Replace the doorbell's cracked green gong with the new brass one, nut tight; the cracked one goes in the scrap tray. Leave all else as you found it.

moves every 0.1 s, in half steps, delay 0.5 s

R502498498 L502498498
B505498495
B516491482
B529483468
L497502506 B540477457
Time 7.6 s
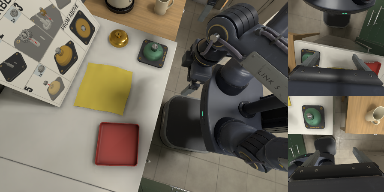C572 R568605371500600500518500598110e646547368 L550613302500600500482500402110e595546239

B542476454
B537478458
B526485470
B511494487
hold
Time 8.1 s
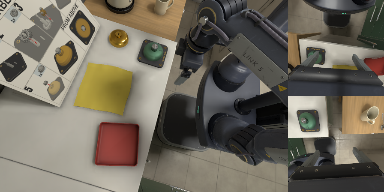C572 R566604382500600500524500597110e644547373 L543613314500600500476500403110e587546246

hold
hold
hold
hold
hold
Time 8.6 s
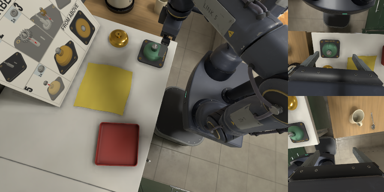C572 R564604400500600500534500594110e641547384 L535613335500600500466500406110e569546265

hold
L501500502500534500500
L497502505500568500500
L496504509500582500500
L495504514500582500460
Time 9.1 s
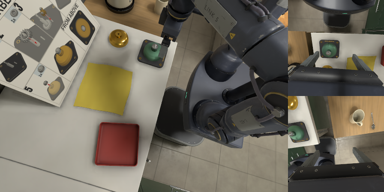C572 R564605400500600500534500594110e641547384 L534613335500600500466500406110e568546266

L494506518500582500500
L493510520500584500500
L492514523502584499500
L492516523502584499500
L493516520501580502500
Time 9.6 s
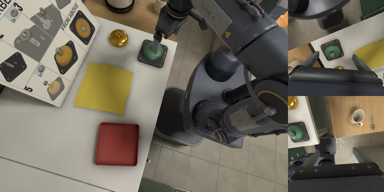C572 R564605400500600500534500594110e641547384 L533614338500600500422500438110e565547267

L493518520501582502500
L494520516500584500500
L495520512500584500500
L496518507502584499500
L499516504502580499500
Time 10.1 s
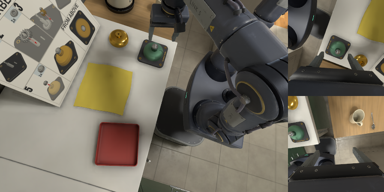C572 R564605400500600500534500594110e641547384 L531618344500600500401500510070e559550271

L501514502501570502500
L502512499501556502500
L501508498500532500500
L501506498
L502504499
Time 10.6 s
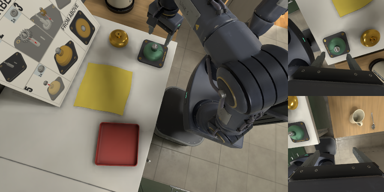C572 R564605400500600500534500594110e641547384 L529623347501600500430501572070e553552273

hold
hold
L502498499
hold
hold
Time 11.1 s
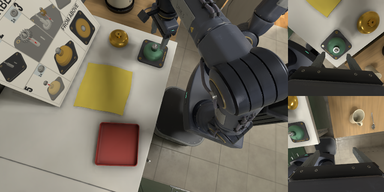C572 R564605400500600500534500594110e641547384 L529626348500600500459500591070e550554273

hold
hold
L501498498
L503498495
hold
L501498498
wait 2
L499518498500500500470
L497536497
L497542495
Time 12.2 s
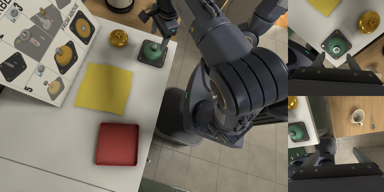C572 R564605400500600500534500594110e641547384 L529625348500600500458500591070e551554273

L497538497
L501530498
L504522499
L504510499
L501502498
hold
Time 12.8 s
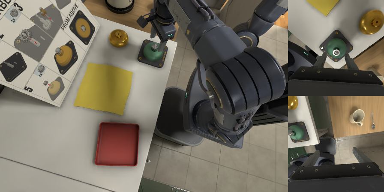C572 R564605400500600500534500594110e641547384 L529633347500600500458500591046e549555274

L501498498500500500460
hold
hold
hold
hold
hold
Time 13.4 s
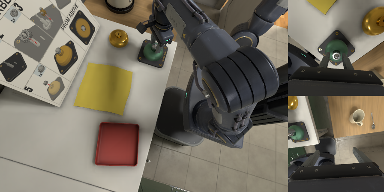C572 R564605400500600500534500594110e641547384 L529637347500600500458500591040e548556275

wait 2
L501498496500474500500
L501498496500446500500
L501498496500416500500
L499500496500398500500
L499500496500390500500
L499500496500386500500
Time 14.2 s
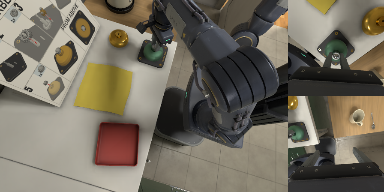C572 R564605400500600500534500594110e641547384 L529637348500600500457500590025e548556275

L501500496500384500500
L501500496500388500500
L501498496500388500500
L501498496500386500500
L501500496499388498500
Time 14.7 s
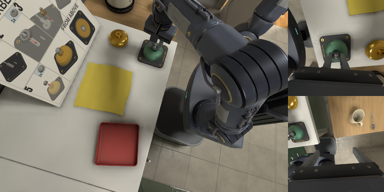C572 R564605400500600500534500594110e641547384 L529637348500600501407500537025e552554277

R501498498 L501500496499388498500
L501500496499386498500
L501500496500384500500
L501500496500388500500
L501500496500388500500
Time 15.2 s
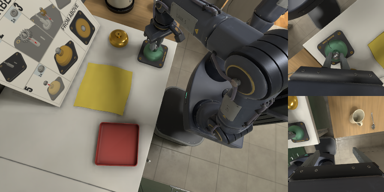C572 R564605400500600500534500594110e641547384 L528637348500600501429500430025e560551281

L501498496500388500500
L501498496500386500500
L501500496500386500500
L501500498500392500500
L501500498500406500500
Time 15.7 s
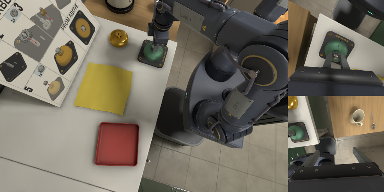C572 R564605400500600500534500594110e641547384 L528637347500600501525501403025e566549285

L501500498500430500514
L499500496499462498510
L499500496500486500500
L499500498500498500500
L504498499500508500500
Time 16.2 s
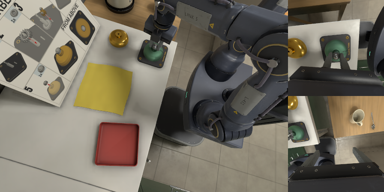C572 R564605400500600500534500594110e641547384 L529637347500600500593501463025e572549289

L502498499500548500500
L502498499500588500500
L501498498500608500500
L501498498500612500500
L501498498500612500500
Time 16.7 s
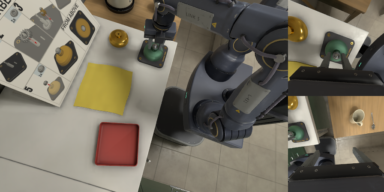C572 R564605400500600500534500594110e641547384 L528637347500600500600500496035e574549291

L501498498500614500500
L502500499500612500500
L502500499500612500500
L499498498502614499500
L501498496502612499500
